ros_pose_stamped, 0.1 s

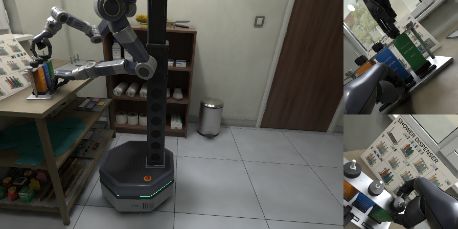R 509 -24 937, 0 0 -100, 97 23 0, 40, tips 13 19 124, 24 75 125, 5 73 125, -10 41 57, -22 41 51. L 430 48 789, 58 -2 -81, -81 2 -58, 0, tips 14 -48 122, 21 -55 126, 3 -51 126, -13 -47 122, -28 -49 109. Base. Camera -147 1175 1199, -5 -89 -45, -100 3 5
right_pose: {position: {x: 0.5092, y: -0.0244, z: 0.9367}, orientation: {x: 0.619, y: 0.785, z: 0.000, w: 0.001}}
right_gripper: {position: 0.0396}
right_thumb: {thumb_x: 0.0135, thumb_y: 0.0194, thumb_z: 0.1244}
right_index: {index_x: 0.0241, index_y: 0.0746, index_z: 0.1254}
right_middle: {middle_x: 0.0054, middle_y: 0.0735, middle_z: 0.1249}
right_ring: {ring_x: -0.0100, ring_y: 0.0414, ring_z: 0.0565}
right_little: {little_x: -0.0217, little_y: 0.0409, little_z: 0.0511}
left_pose: {position: {x: 0.4296, y: 0.0481, z: 0.7894}, orientation: {x: -0.663, y: 0.684, z: -0.220, w: 0.211}}
left_gripper: {position: 0.0000}
left_thumb: {thumb_x: 0.0139, thumb_y: -0.0481, thumb_z: 0.1223}
left_index: {index_x: 0.0214, index_y: -0.0554, index_z: 0.1257}
left_middle: {middle_x: 0.0033, middle_y: -0.0515, middle_z: 0.1259}
left_ring: {ring_x: -0.0126, ring_y: -0.0472, ring_z: 0.1217}
left_little: {little_x: -0.0276, little_y: -0.0490, little_z: 0.1095}
base: {forward: 0.0000, left: 0.0000, turn_left: 0.000}

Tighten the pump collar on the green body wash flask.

right_pose: {position: {x: 0.5099, y: -0.0251, z: 0.9353}, orientation: {x: 0.430, y: 0.903, z: 0.000, w: 0.001}}
right_gripper: {position: 0.0474}
right_thumb: {thumb_x: 0.0145, thumb_y: 0.0148, thumb_z: 0.1244}
right_index: {index_x: 0.0240, index_y: 0.0779, index_z: 0.1254}
right_middle: {middle_x: 0.0064, middle_y: 0.0777, middle_z: 0.1249}
right_ring: {ring_x: -0.0100, ring_y: 0.0404, ring_z: 0.0635}
right_little: {little_x: -0.0209, little_y: 0.0394, little_z: 0.0558}
left_pose: {position: {x: 0.4322, y: 0.0508, z: 0.7843}, orientation: {x: -0.665, y: 0.683, z: -0.217, w: 0.210}}
left_gripper: {position: 0.0001}
left_thumb: {thumb_x: 0.0152, thumb_y: -0.0493, thumb_z: 0.1221}
left_index: {index_x: 0.0206, index_y: -0.0504, index_z: 0.1240}
left_middle: {middle_x: 0.0037, middle_y: -0.0483, middle_z: 0.1244}
left_ring: {ring_x: -0.0126, ring_y: -0.0471, ring_z: 0.1217}
left_little: {little_x: -0.0275, little_y: -0.0490, little_z: 0.1095}
